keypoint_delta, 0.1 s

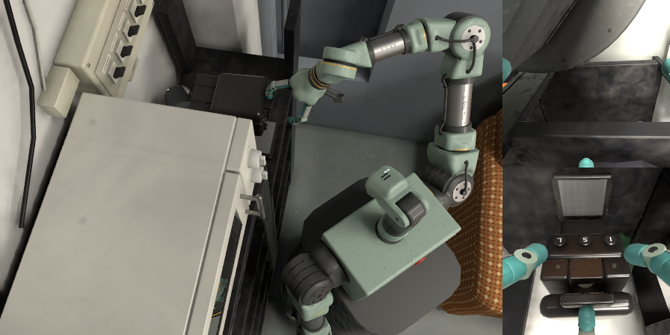R 15 1119 585, -50 87 6, -59 -28 -76, 80, tips 0 -48 147, 41 24 147, -41 24 147. L 29 2015 120, -8 99 9, 25 11 -96, 142, tips 0 82 147, 71 -41 147, -71 -41 147. Camera 2484, -7 94 34, 100 7 0

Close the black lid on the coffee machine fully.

R500503500503502502498499496t500501499i500500500m500500500 L500500500
